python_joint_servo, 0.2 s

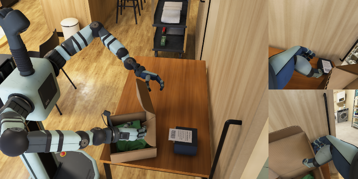R joints 129 45 34 109 -7 12 7, 599 -114 1045, 24 87 -43, 96 -26 0, 50, tips 12 8 104, 17 71 105, 3 71 105, -11 71 102. L joints 122 48 44 101 2 14 8, 645 152 1042, 37 -82 -43, -91 -41 1, 50, tips 13 -8 104, 17 -70 105, 4 -71 105, -11 -71 102. Torso joints 692. Base. Camera 753 -818 1869, -17 74 -65, 98 19 -4
right.servo_j([2.259, 0.794, 0.592, 1.896, -0.124, 0.208, 0.131])
right.gripper.move(0.050)
right.move_thumb(0.012, 0.008, 0.104)
right.move_index(0.017, 0.071, 0.105)
right.move_middle(0.003, 0.071, 0.105)
right.move_ring(-0.011, 0.071, 0.102)
left.servo_j([2.135, 0.835, 0.767, 1.764, 0.041, 0.240, 0.147])
left.gripper.move(0.050)
left.move_thumb(0.013, -0.008, 0.104)
left.move_index(0.017, -0.070, 0.105)
left.move_middle(0.004, -0.071, 0.105)
left.move_ring(-0.011, -0.071, 0.102)
torso.move(0.692)
base.move(0.000, 0.000, 0.000)

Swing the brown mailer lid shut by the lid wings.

right.servo_j([2.261, 0.791, 0.593, 1.907, -0.119, 0.227, 0.137])
right.move_index(0.018, 0.069, 0.105)
right.move_middle(0.003, 0.070, 0.105)
left.servo_j([2.136, 0.841, 0.764, 1.753, 0.036, 0.222, 0.141])
left.move_thumb(0.012, -0.008, 0.105)
